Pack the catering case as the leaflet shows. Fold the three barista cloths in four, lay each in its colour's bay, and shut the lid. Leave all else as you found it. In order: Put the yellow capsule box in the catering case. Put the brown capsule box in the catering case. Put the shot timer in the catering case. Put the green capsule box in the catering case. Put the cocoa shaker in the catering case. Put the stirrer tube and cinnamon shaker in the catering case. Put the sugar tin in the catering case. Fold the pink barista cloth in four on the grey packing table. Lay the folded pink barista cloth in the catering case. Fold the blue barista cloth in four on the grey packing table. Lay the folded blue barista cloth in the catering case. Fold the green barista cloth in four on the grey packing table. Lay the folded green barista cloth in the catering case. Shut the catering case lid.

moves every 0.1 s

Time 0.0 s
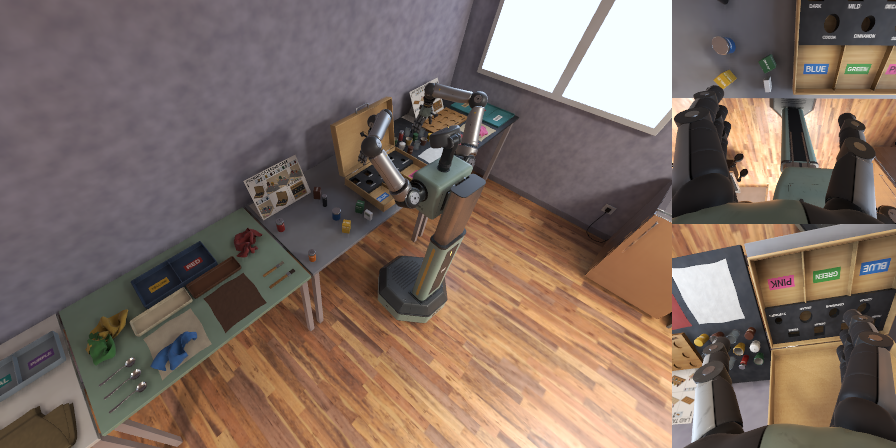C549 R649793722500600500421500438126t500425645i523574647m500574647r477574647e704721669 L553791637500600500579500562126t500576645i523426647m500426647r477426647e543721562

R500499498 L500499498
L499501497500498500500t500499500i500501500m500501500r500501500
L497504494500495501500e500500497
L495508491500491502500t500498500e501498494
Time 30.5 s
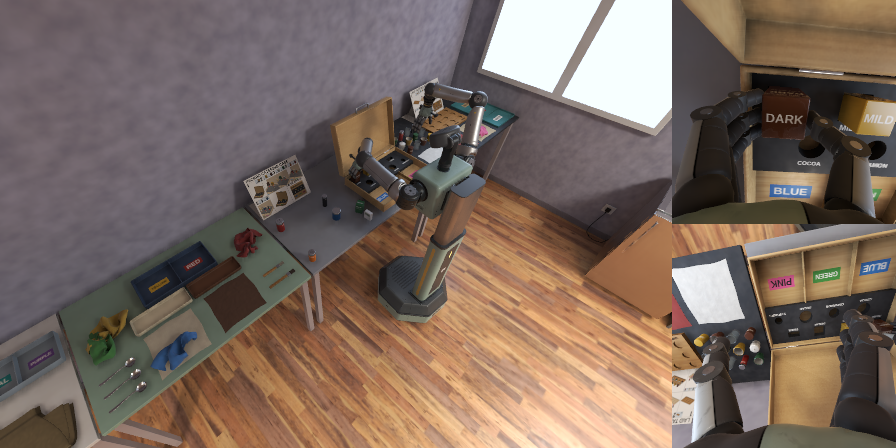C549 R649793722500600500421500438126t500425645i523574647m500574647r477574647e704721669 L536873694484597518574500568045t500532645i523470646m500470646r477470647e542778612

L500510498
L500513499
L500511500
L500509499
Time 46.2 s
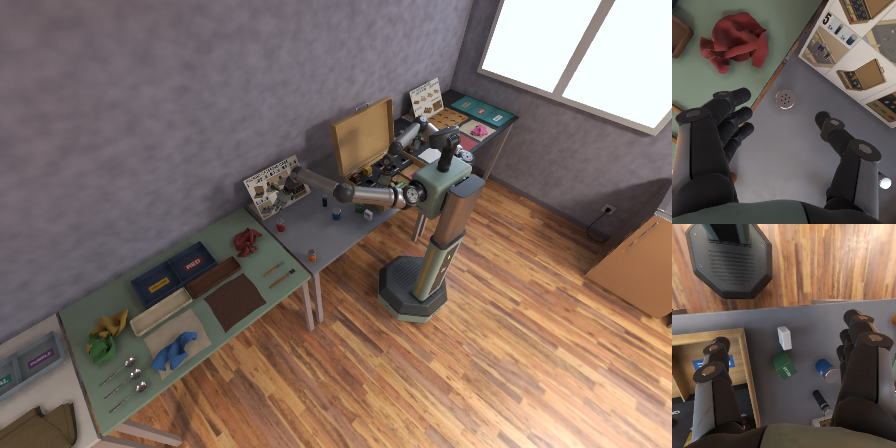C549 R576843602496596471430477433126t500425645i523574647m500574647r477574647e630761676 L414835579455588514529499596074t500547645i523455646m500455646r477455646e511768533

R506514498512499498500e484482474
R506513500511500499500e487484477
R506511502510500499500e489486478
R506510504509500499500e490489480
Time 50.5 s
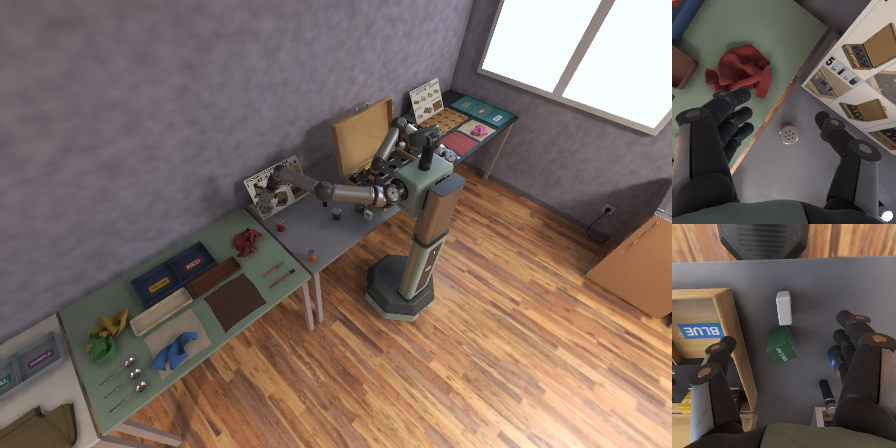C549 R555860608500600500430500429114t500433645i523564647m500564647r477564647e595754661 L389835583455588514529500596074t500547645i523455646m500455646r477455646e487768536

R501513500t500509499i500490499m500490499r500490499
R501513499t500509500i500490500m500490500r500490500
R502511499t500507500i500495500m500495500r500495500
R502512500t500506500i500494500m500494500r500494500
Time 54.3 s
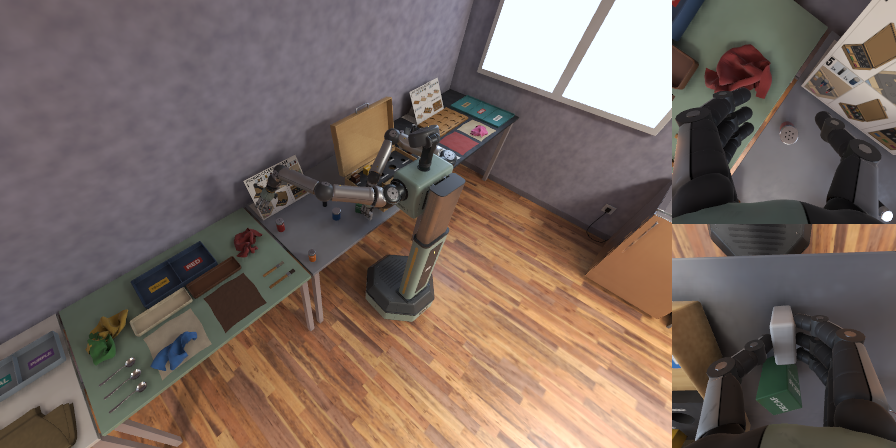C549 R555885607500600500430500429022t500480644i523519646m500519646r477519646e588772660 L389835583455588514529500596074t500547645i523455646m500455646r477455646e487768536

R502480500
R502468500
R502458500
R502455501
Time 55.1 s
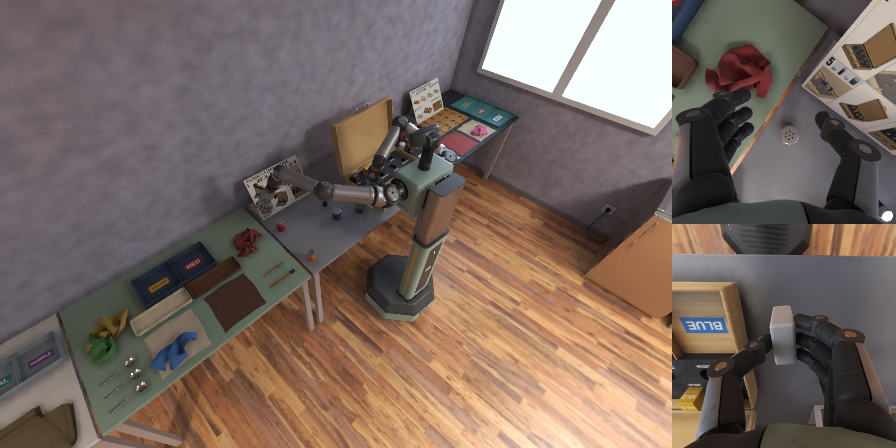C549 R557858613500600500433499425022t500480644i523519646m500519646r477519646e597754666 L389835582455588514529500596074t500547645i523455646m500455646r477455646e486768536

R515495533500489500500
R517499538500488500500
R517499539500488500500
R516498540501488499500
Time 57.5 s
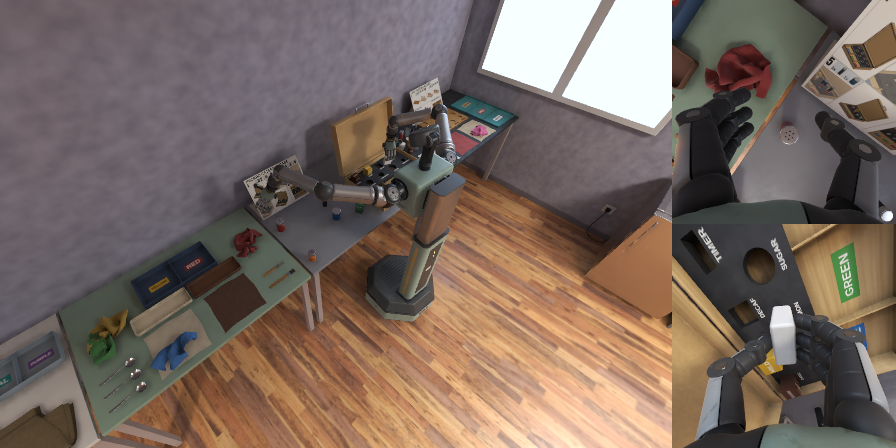C549 R597854720500600499537499407022t500480644i523519646m500519646r477519646e664756700 L389835583455588514529500596074t500547645i523455646m500455646r477455646e486768536

R517499540501488500500
R517499540501488500500
R515499540501488500500e495509503
R513503540500489500500e490512505
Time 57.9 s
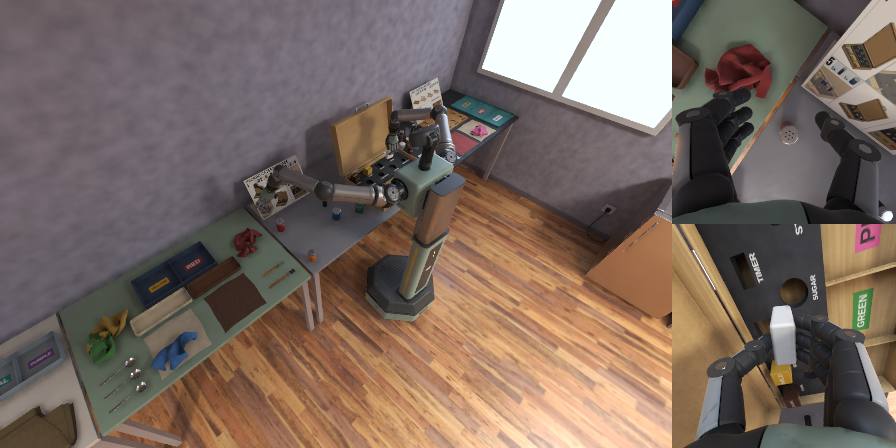C549 R603855738500600500553500415022t500480644i523519646m500519646r477519646e664758701 L389835582455588514529500596074t500547645i523455646m500455646r477455646e486768536

R513508540500490500500e485513505
R511512539501491500500e482517505
R510514537501492500500e479520505
R509517532501493500500e479521505
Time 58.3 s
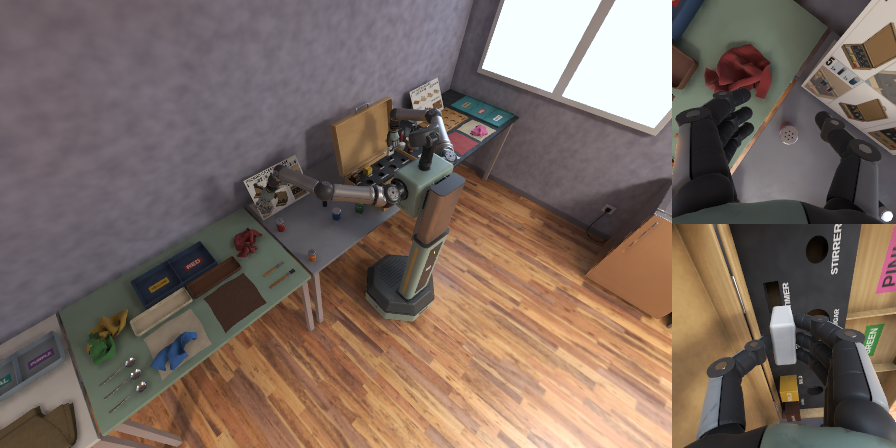C549 R607860755500600499564499423021t500480644i523519646m500519646r477519646e658765703 L389835583455588514529500596074t500547645i523455646m500455646r477455646e487768536

R509521525501494500500e482524505
R507526513e488524504
R503527504e493523504
R501520500e496519503
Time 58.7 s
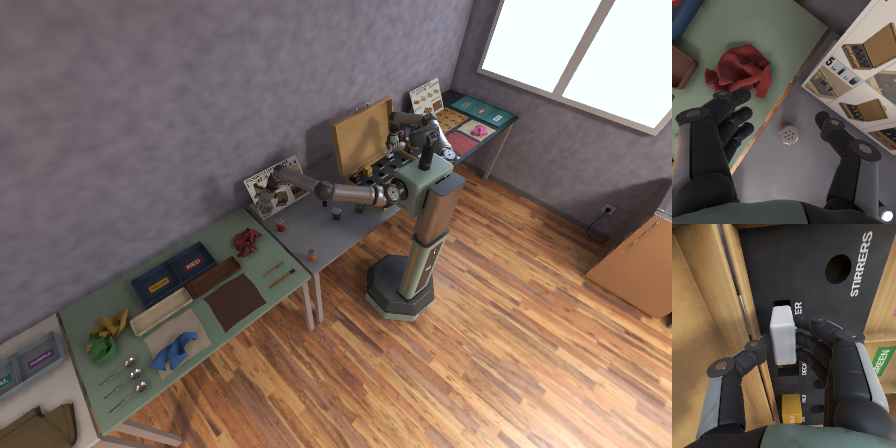C549 R608871760501600500567499426021t500480644i523519646m500519646r477519646e654774705 L389835583455588514529500596074t500547645i523455646m500455646r477455646e487768536

R501513499e496512501
R501506499e496507500
Re496504500
hold
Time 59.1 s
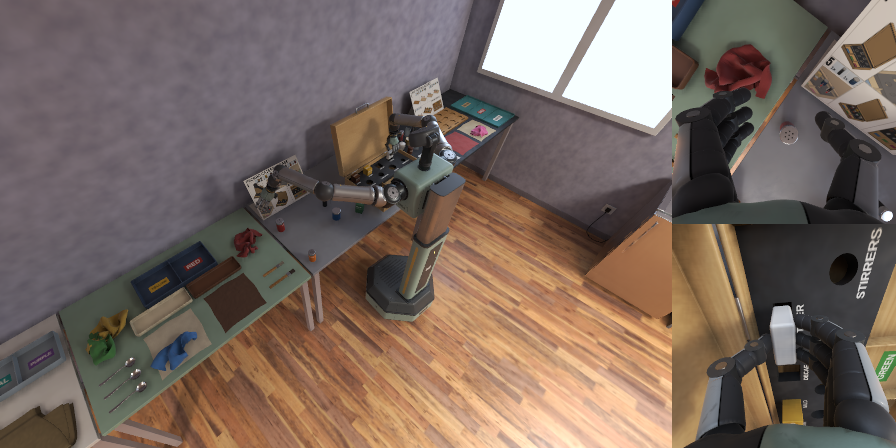C549 R608874760500600500567500426021t500480644i523519646m500519646r477519646e654777705 L389835583455588514529500596074t500547645i523455646m500455646r477455646e487768536

hold
R502501499
R501503499
R501505499
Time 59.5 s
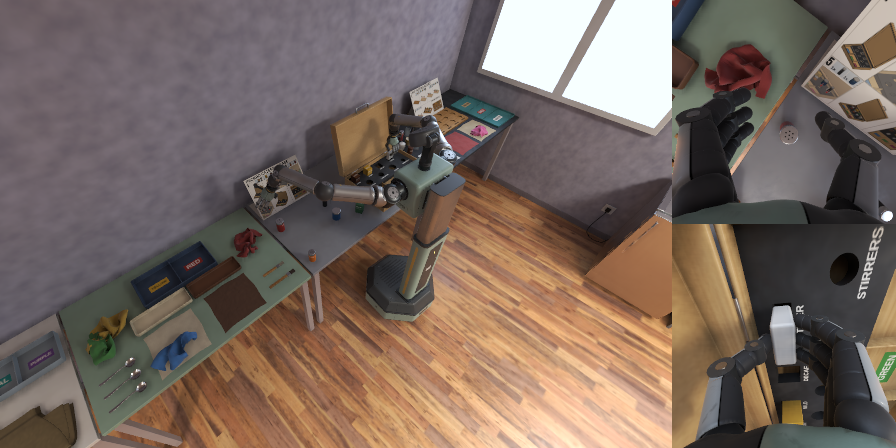C549 R608875760500600500567500426021t500480644i523519646m500519646r477519646e654778706 L389835583455588514529500596074t500547645i523455646m500455646r477455646e487768536

R501505499
R501505499
R501506499
R502506499
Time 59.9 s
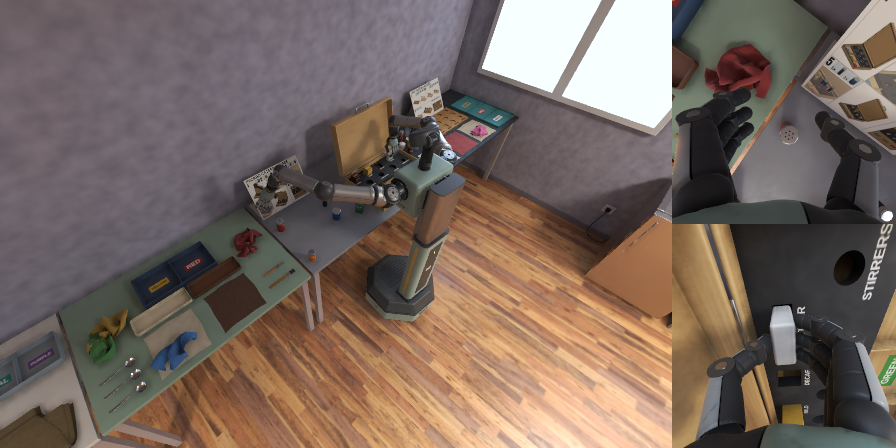C549 R608878760500600500567500426021t500480644i523519646m500519646r477519646e653779706 L389835583455588514529500596074t500547645i523455646m500455646r477455646e487768536

R502506499
R502506499
R501506499
R502506499t500510497i500493498
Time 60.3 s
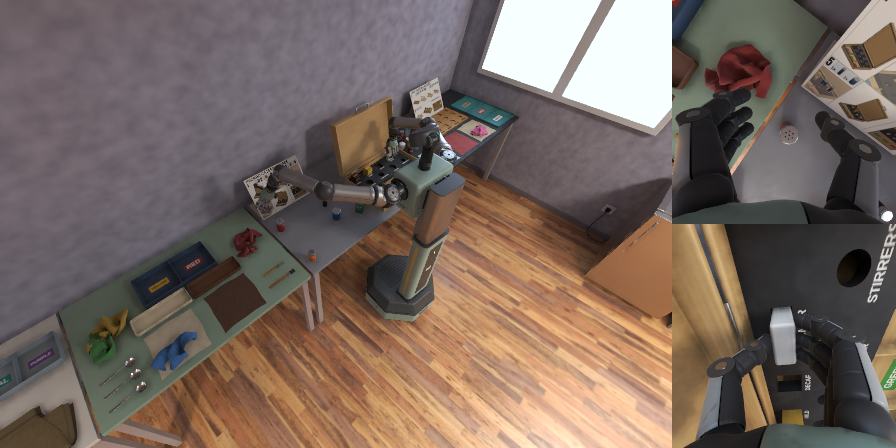C549 R608881760500600500567500426021t500480644i523519646m500519646r477519646e653781706 L389835583455588514529500596074t500547645i523455646m500455646r477455646e487768536

R502506499
R502504499
R501502499
hold
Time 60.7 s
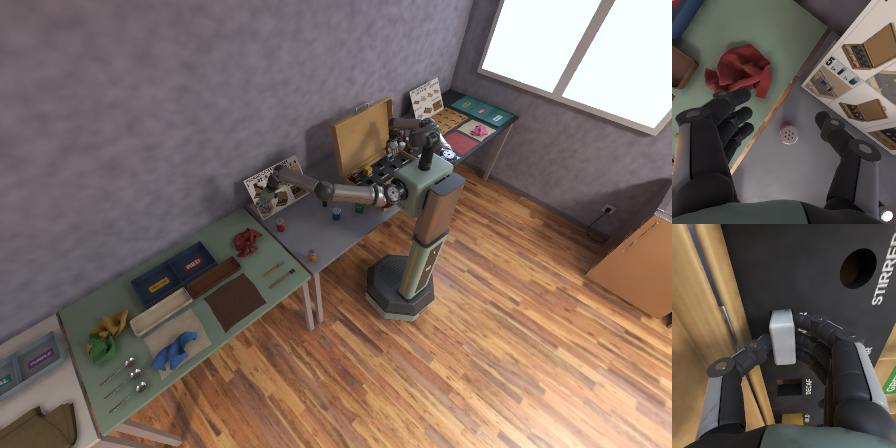C549 R608883760500600500567500426022t500480644i523518646m500519646r477519646e653782706 L389835583455588514529500596074t500547645i523455646m500455646r477455646e487768536

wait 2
Rt500506498i500497499m500497499r500497499
Rt500501500i500499500m500499500r500499500
Rt500499500i500501500m500501500r500501500
Rt500499500i500501500m500501500r500501500
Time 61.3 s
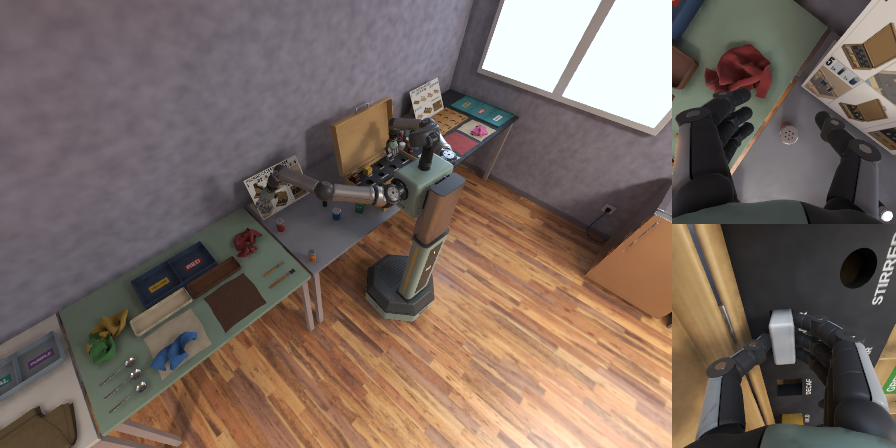C549 R608883760500600500567500426025t500478645i523520646m500520647r477520647e653782706 L389835583455588514529500596074t500547645i523455646m500455646r477455646e487768536

Ri500501500m500501500r500501500
Rt500499500i500502500m500502500r500502500
Rt500495500i500505500m500505500r500505500
Rt500493500i500506500m500506500r500506500
Rt500495500
Ri500503500m500503500r500503500
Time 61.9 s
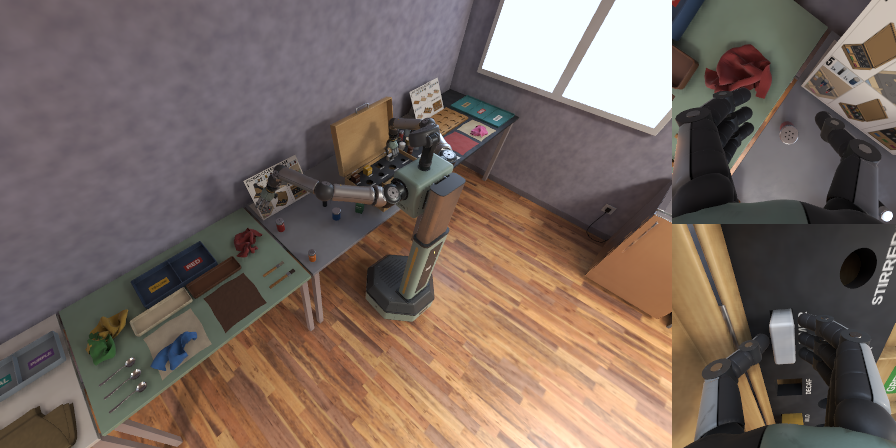C549 R608883760500600500567500426035t500473645i523525647m500525647r477525647e653782706 L389835583455588514529500596074t500547645i523455646m500455646r477455646e487768536

Ri500502500
Rm500501500
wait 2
R502490499t500499500m500501500r500501500
R502480499t500498500i500501500r500502500
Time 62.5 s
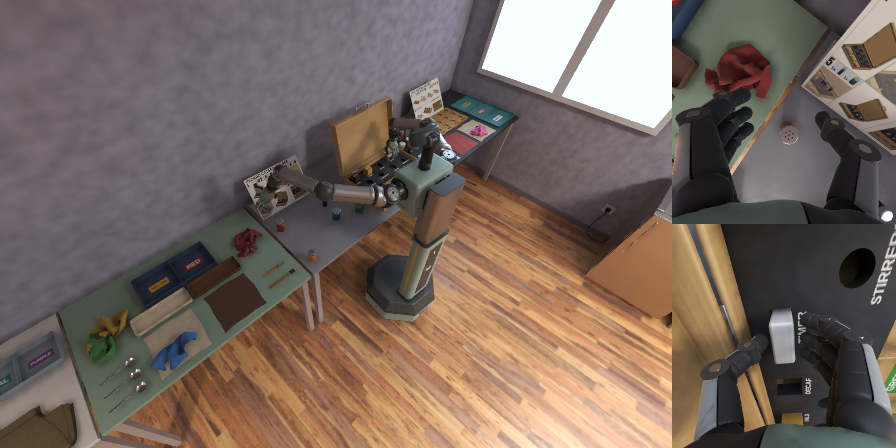C549 R608881760500600500567500426038t500472645i523527647m500527647r477527647e653781706 L389835583455588514529500596074t500547645i523455646m500455646r477455646e487768536

R502468497i500502500m500502500
R501463494
R498467489500504500500t500498500i500502500m500502500r500502500
R494478484499509500500r500501500
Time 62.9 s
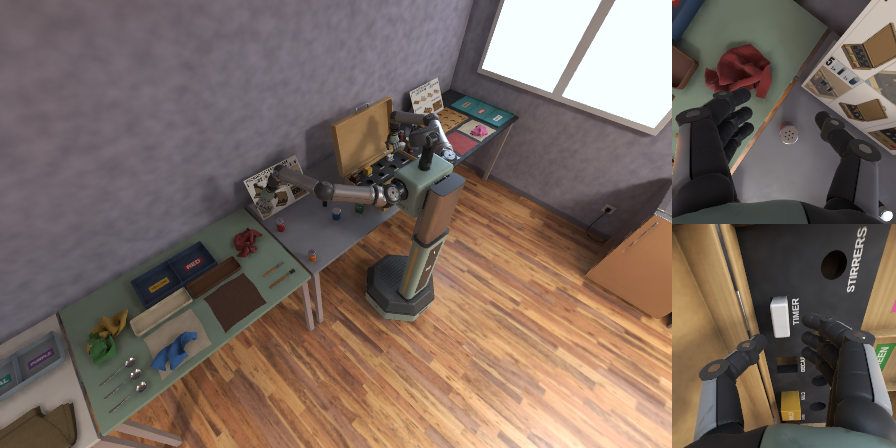C549 R608867758500600501565500424041t500470645i523529647m500529647r477529647e657773705 L389835583455588514529500596074t500547645i523455646m500455646r477455646e487768536

R491488477499513500500t500497500i500502500m500502500r500503500
R489494471500516500500t500499500i500501500r500501500
R488496470500517500500t500497500i500503500m500503500r500503500
R489496471500516500500t500499500i500501500m500501500r500501500e501497500
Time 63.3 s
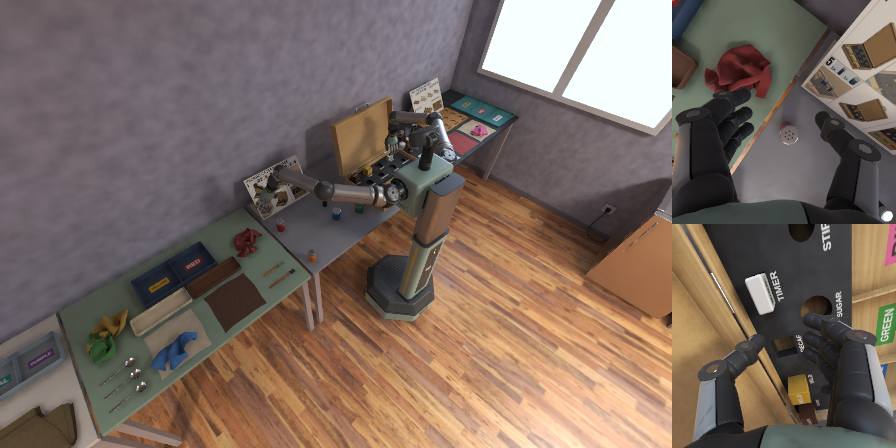C549 R603864746500600500546500411045t500468645i523530647m500530647r477530647e661772705 L389835583455588514529500596074t500547645i523455646m500455646r477455646e487768536

R489496472499516500500t500497500i500503500m500503500r500503500e498492499
R487496472499516501500t500499500i500501500m500501500r500501500e496493499
R486497471500517500500t500496500i500503500m500503500r500503500e495495498
R487496471500517500500t500498500i500501500m500501500r500501500e493492498
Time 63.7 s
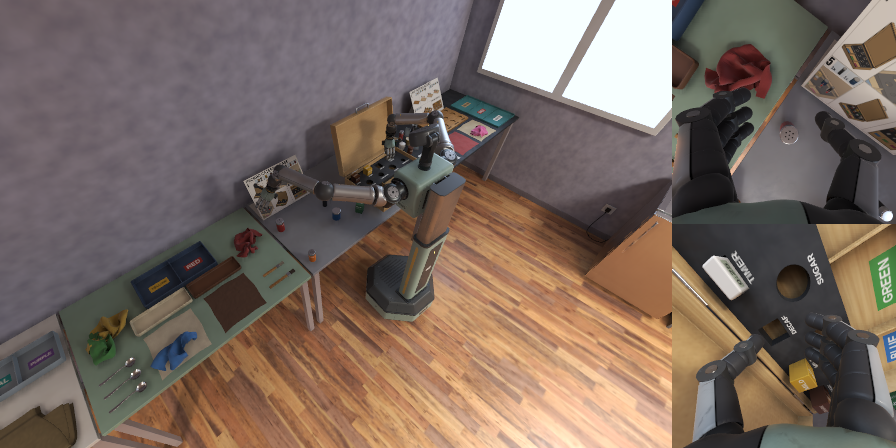C549 R597863734500600500523500403049t500466645i523532647m500532647r477532647e661769704 L389835583455588514529500596074t500547645i523455646m500455646r477455646e486768536

R488495471499516500500t500496500i500504500m500504500r500503500e494493498
R489496470499516501500t500499500i500501500m500501500r500501500e495498499
R490497471500517500500t500496500i500504500m500504500r500504500e494498499
R489495474500517500500t500499500i500501500m500501500r500502500e490492498
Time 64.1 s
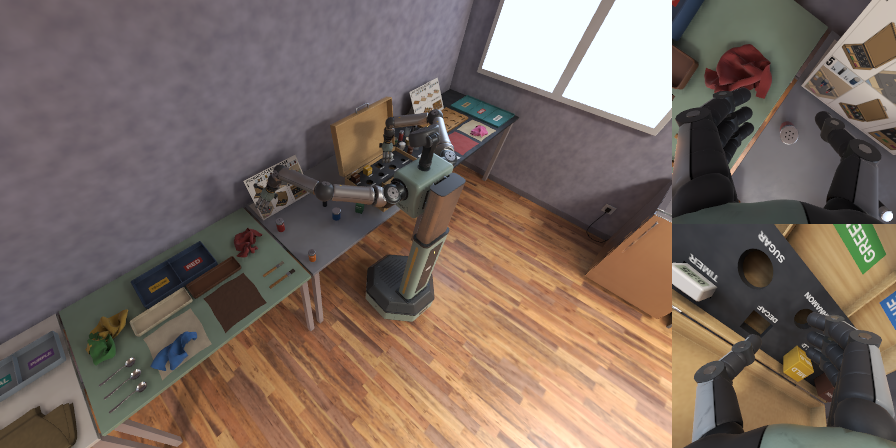C549 R592861721500600500498500400053t500464645i523535647m500535647r477534647e660766704 L389835583455588514529500596074t500547645i523455646m500455646r477455646e487768536

R487495472500516500500t500496500i500504500m500503500r500504500e487492498
R487497471499516500500t500499500i500501500m500501500r500501500e487498499
R486500471499517500500t500497500i500503500m500503500r500502500e486502499
R486502472500517500500i500501500m500502500e484500498
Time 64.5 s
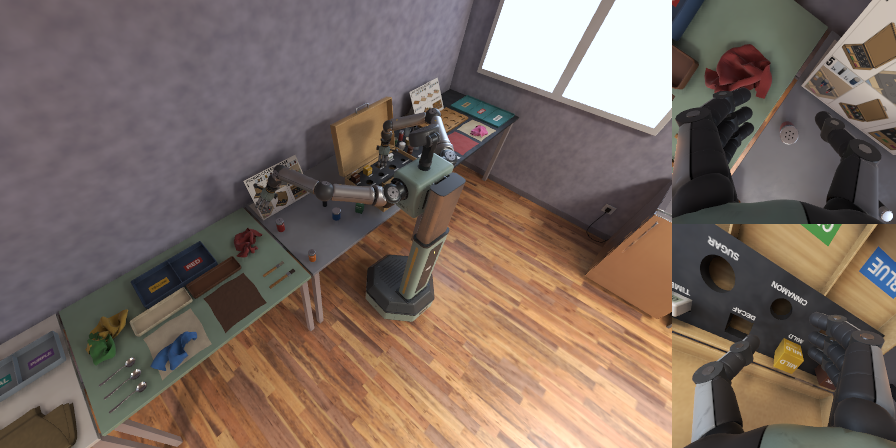C549 R585860709500600500473500404058t500462645i523537647m500537647r477537647e655764703 L389836582455588514529500596074t500547645i523455646m500455646r477455646e486768536

R486503472500516500500i500502500m500502500r500502500e483500498
R486501472500516501500e483501499
R486501471499517501500t500499500m500501500e482500498
R486499472499517500500t500498500i500501500m500501500r500501500e480493494
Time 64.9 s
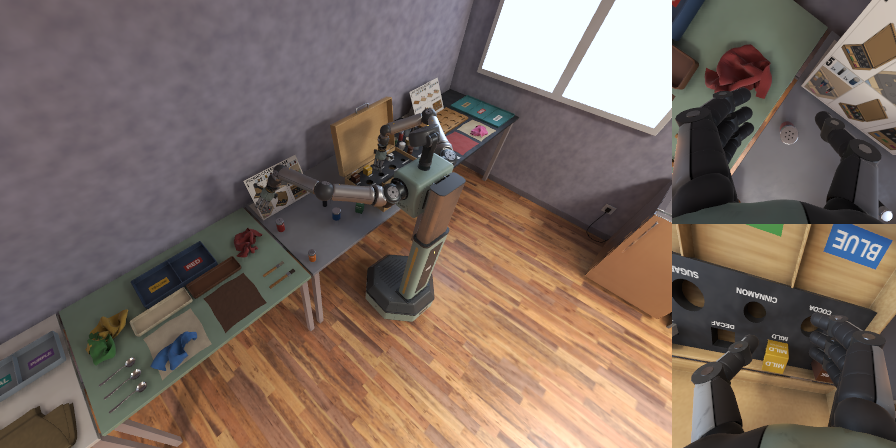C549 R579861696500600500450500414061t500460645i523538647m500538647r477538647e648764702 L389835583455588514529500596074t500547645i523455646m500455646r477455646e486768536

R487500473500516500500i500501500r500501500e479495494
R486500473500516500500m500501500e480500495
R486501473500516500500i500501500m500501500r500501500e480504496
R487501473500517500500t500499500i500501500m500502500r500501500e480505496
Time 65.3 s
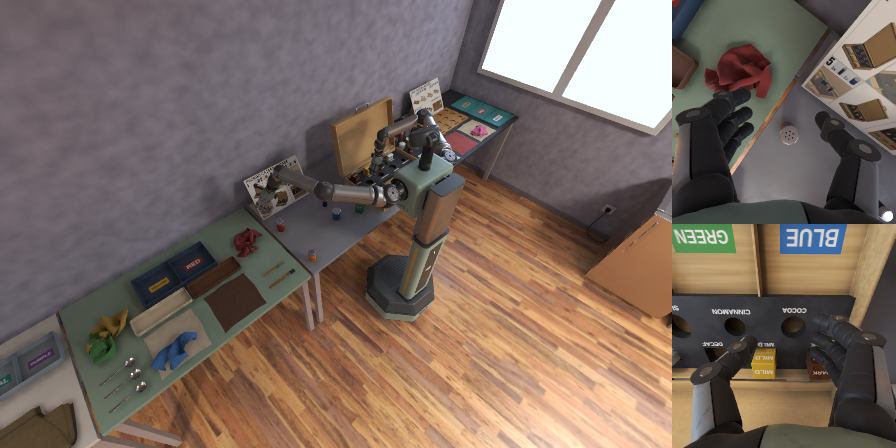C549 R572861684501600500430500429063t500459645i523539647m500539647r477539647e640763699 L389836582455588514529500596074t500547645i523455646m500455646r477455646e487768536

R487499473500517501500e480500494
R487499473500516501500t500499500i500501500r500501500e478493491
R488499473500516500500i500501500r500501500e478494490
R488499472499516500500t500499500i500502500m500501500r500502500e478500491
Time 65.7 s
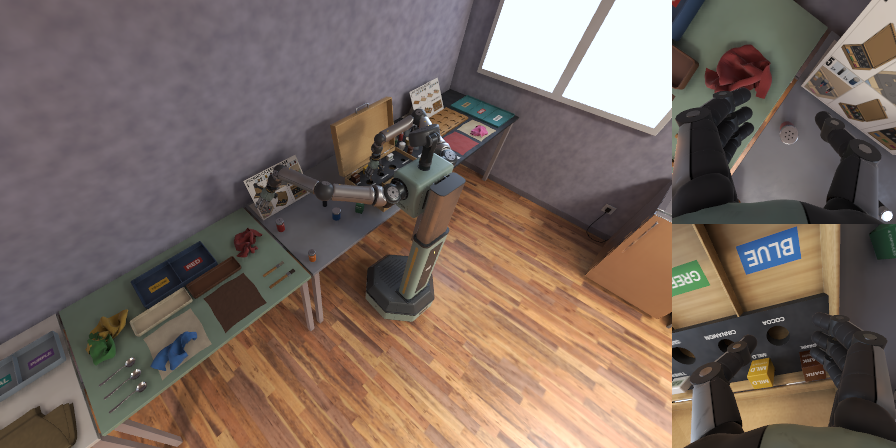C549 R566861672500600500414500448065t500458645i523540646m500540647r477540647e631761696 L389835583455588514529500596074t500547645i523455646m500455646r477455646e487768536

R488501472499517500500
R487501473500517500500t500499500
R487501473500516501500t500499500
R486500472500516501500m500501500r500501500e477500486
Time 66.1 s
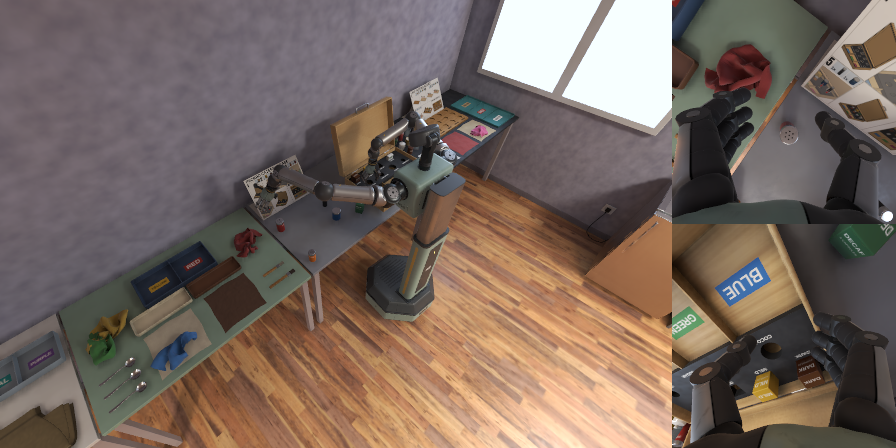C549 R560862660500600500404500471066t500458645i523541646m500541647r477541647e622763692 L389835583455588514529500596074t500547645i523455646m500455646r477455646e486768536

R486500472500517500500t500499500e475499484
R487500472500517500500t500498500i500501500e476503485
R487500472500516500500m500501500
R488500473500516501500r500501500
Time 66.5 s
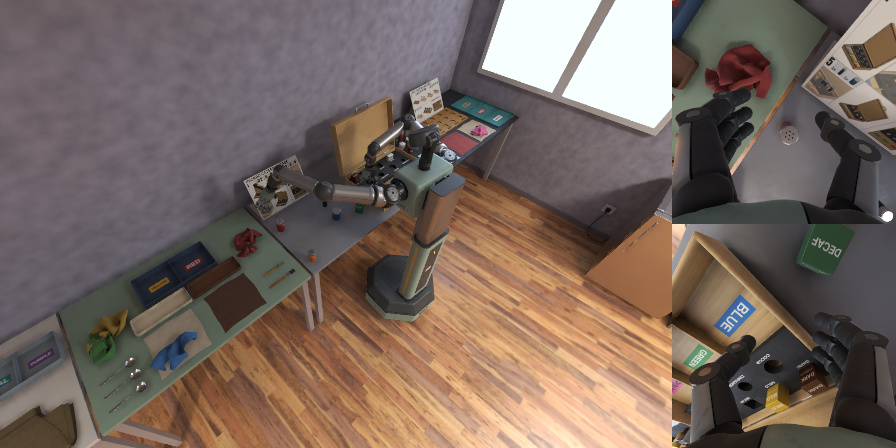C549 R554862648501600500400501496067t500457645i523542646m500541647r477542647e612764685 L389835582455588514529500596074t500547645i523455646m500455646r477455646e487768536

R487499473500517501500i500501500m500501500e479497481
R487500473500516500500i500501500m500501500e478493478
R486501473500516500500r500501500e478501480
R486504473500516501500m500501500e479509483
